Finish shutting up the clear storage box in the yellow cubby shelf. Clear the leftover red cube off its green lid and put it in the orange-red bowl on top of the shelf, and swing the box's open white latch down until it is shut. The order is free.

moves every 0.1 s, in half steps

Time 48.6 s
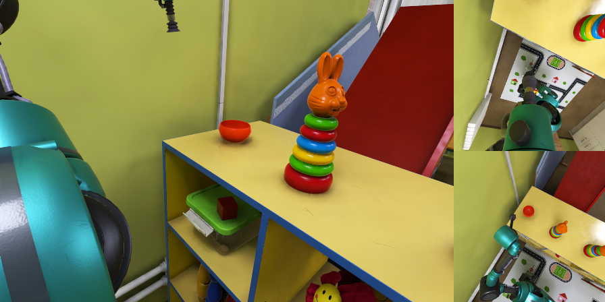C524 R475495372515598511598487484040e428489321

hold
R494512500501500497500
R483530499503502491500
R470554499507502483500
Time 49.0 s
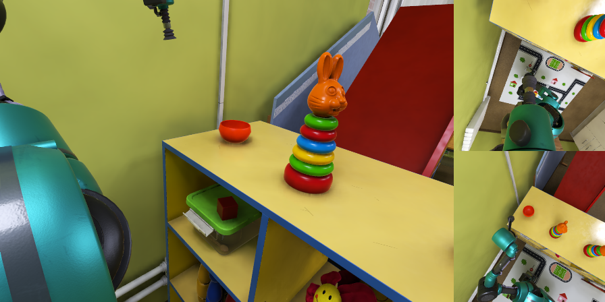C524 R473500372519597513597483482040e424492320

R460576500511502475500e417588489
R456590500512502473500e412620495
R454596502512500471500e426648505
R459598503512498471500e445678513
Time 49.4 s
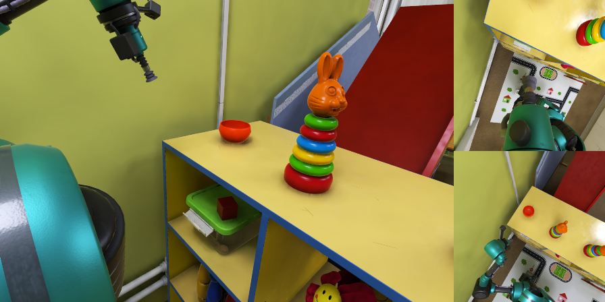C524 R463520372539589522591465479040e407517318

R462602506512496471500e473690513
R465604507511492469500e492688494
R469604508509490470500e513676481
R476606510508488472500e525660467
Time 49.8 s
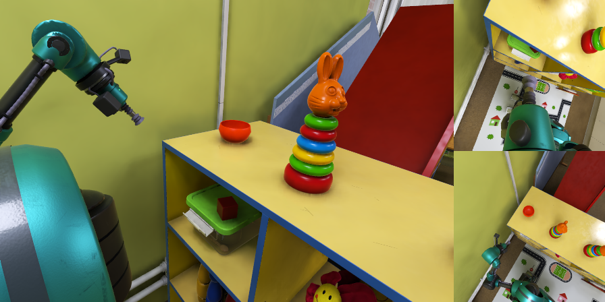C524 R455542373557576532582447481040e404558318

R481608512508486474500e544650461
R485608513508482474500e567648462
R492608515506478473500e590640465
R497608518502476474500e598622460
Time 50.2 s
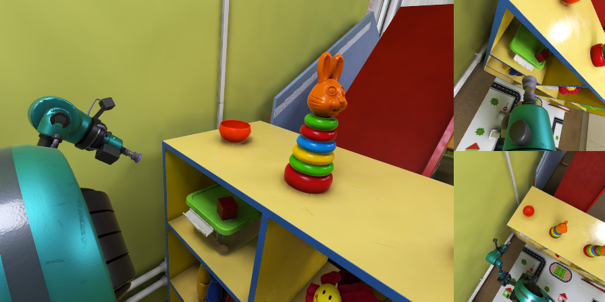C524 R453566376565561546572431489040e418590309

R502606518501474477500e604600458
R509602520501472479500e598578452
R515598520500470479500e584560448
R517594522498468480500
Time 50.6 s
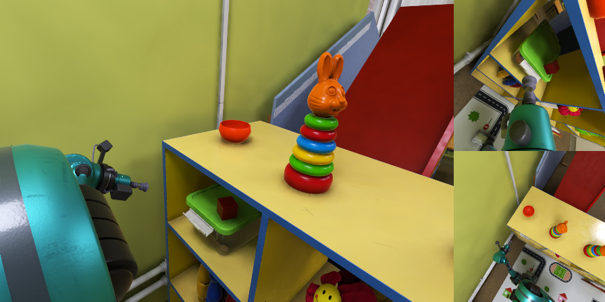C524 R454588381563549560560420503040e439609299

R522588522496466482500
R526580523495468485500
R526576523493468485500
R523560520494474487500
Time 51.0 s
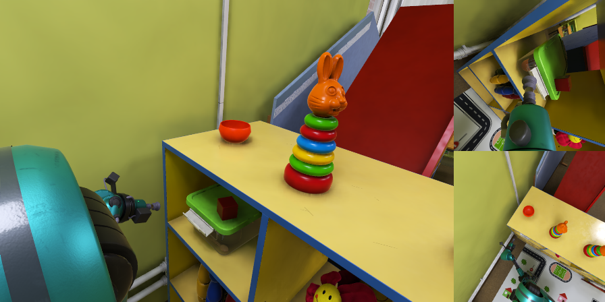C524 R460606386552545572546414520040e456615291

R517540513496482493500e536506488
R511522507497490497500e513502489
R505510503e504500494
R502504499500498500500e501500497
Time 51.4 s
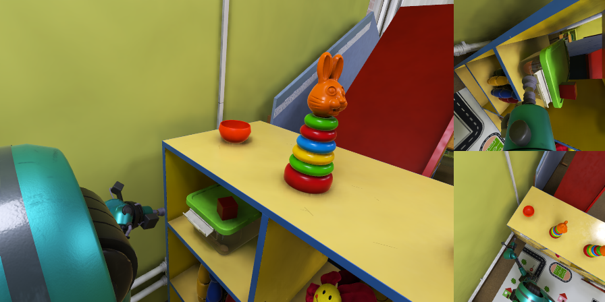C524 R462610387549545575543413524040e461616289

R500500500
hold
hold
R502502499
R513514496499506496500
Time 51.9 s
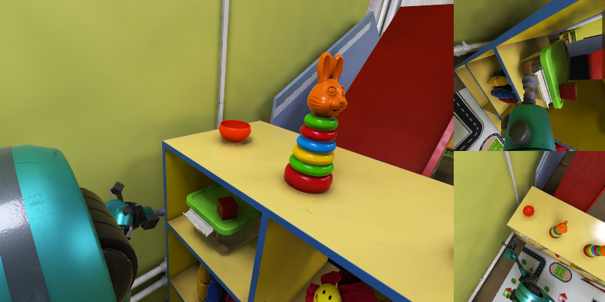C524 R463611387549544575543413524040e462616289

R529528491498514492500
R548544485497522490500
R562554482496526489500
R560550491496524489500
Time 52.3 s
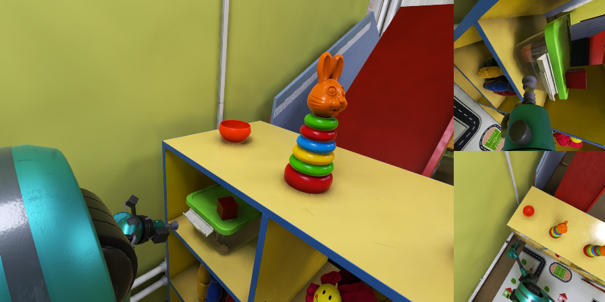C524 R474621384564542565539410519040e462616286

R554536504498518492500
R548520518499510496500
R538506526
R521490519
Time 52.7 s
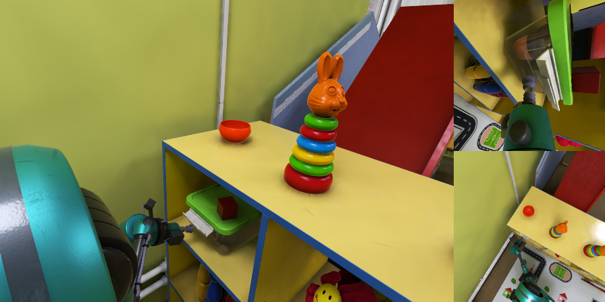C524 R483624388569540560538409518040e465616290

R506476506
R500466500
R500466500
R503468503
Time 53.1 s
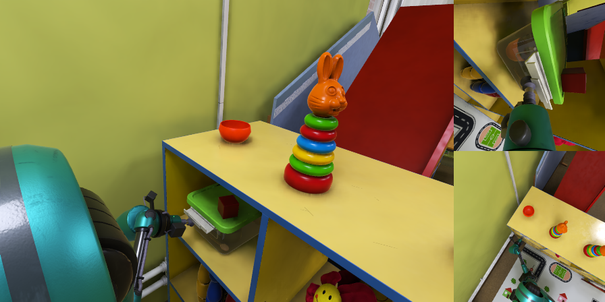C524 R483617389569541560538409518040e466616292

R506472506
R509478510
R511484509
R508490506
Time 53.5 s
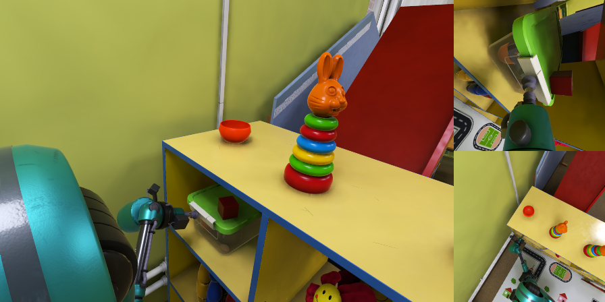C524 R485613391569541560538409518040e466616295

hold
hold
hold
R482502485
R469498470501502497500
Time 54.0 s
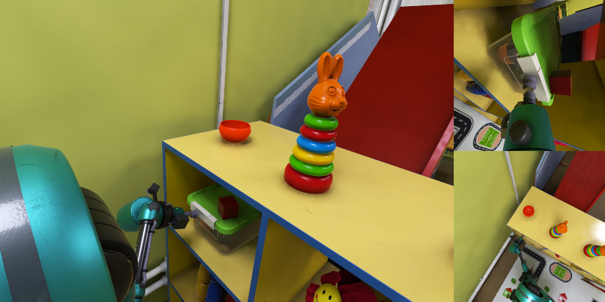C524 R484613389569541560538409518040e465616294

R476486466504508492500
R488472464506516486500
R500460466510522480500
R510454474511526475500
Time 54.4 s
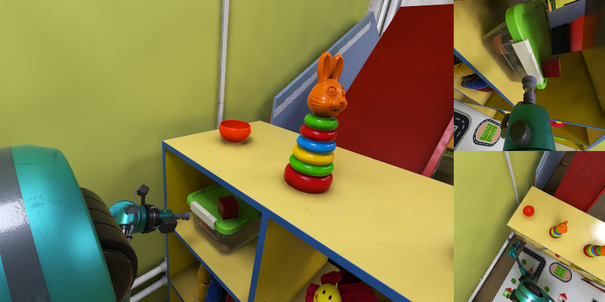C524 R481607382579530554530405509040e461616289

R527462487509526476500
R540476500508524479500
R541488510507520483500
R535496512505514488500
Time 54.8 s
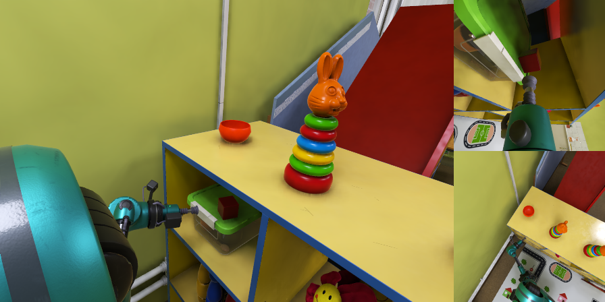C524 R488601381590514540515401499040e461615294

R523500507
R509500503
R503500501500502500500
hold
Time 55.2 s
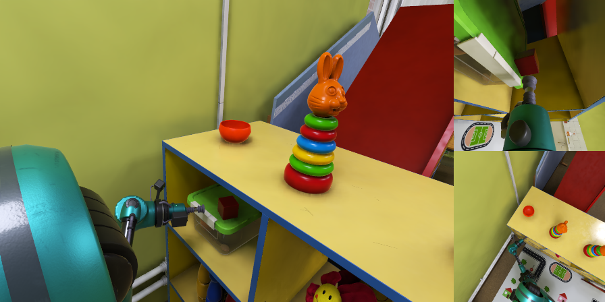C524 R491601382592511537513401498040e462615296

R500502500500500500500
hold
hold
hold
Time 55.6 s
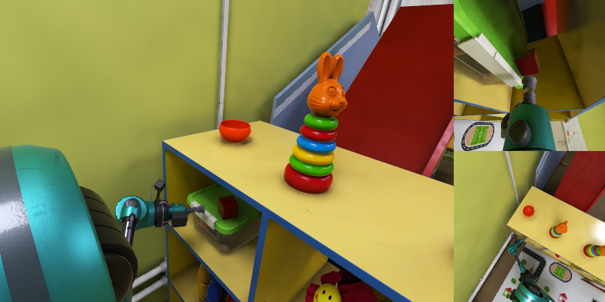C524 R492601382592511537513401498040e462615296

R513500506500500500460
R527502512500502500500
R535504516501502502500
R535504518503502501500
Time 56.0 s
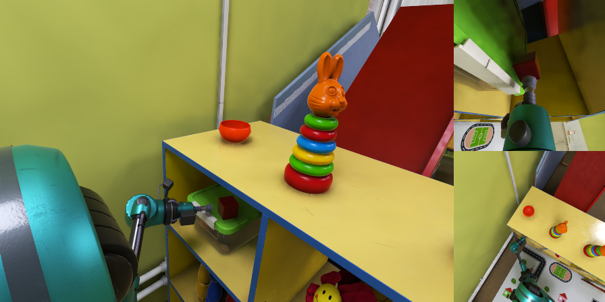C524 R497602385593511536513401497000e464615298

R530502514
R521502508
R516500505
R514500506
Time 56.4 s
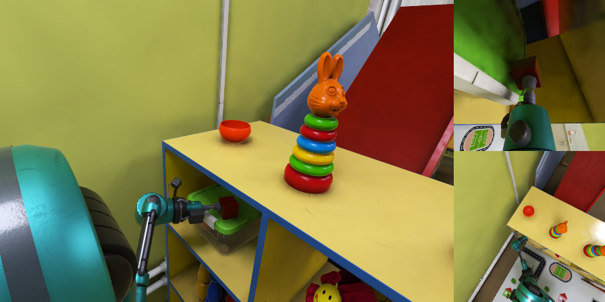C524 R502602387593511536513401496000e466615300

R514500504
R512500505
hold
R503500501
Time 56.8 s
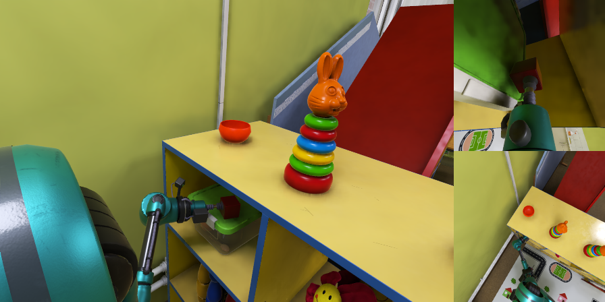C524 R504602388593511536513401496000e468615301

hold
hold
R495490497500502500500
R487480494
R478478490
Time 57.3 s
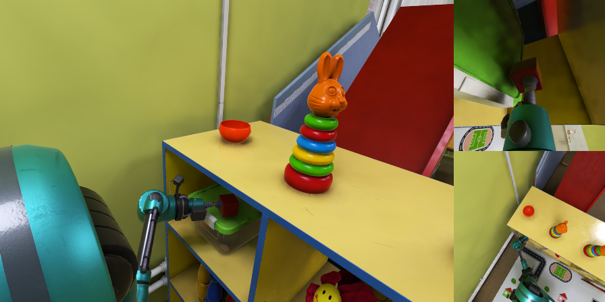C524 R502599387593511535513401496000e467615301

R472480490e489500499
R472484490e491500499
R476488491
R488494495
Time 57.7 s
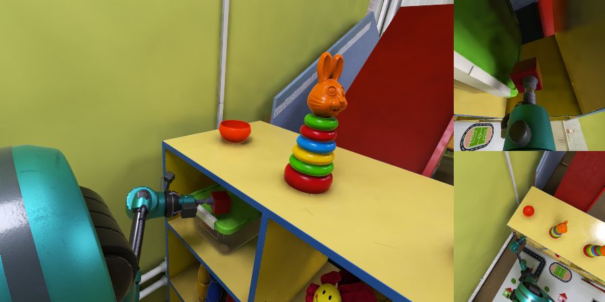C524 R497596385593511535513401496000e464615300

R496498499
hold
hold
R482492495499500509500
R460484488497500516500
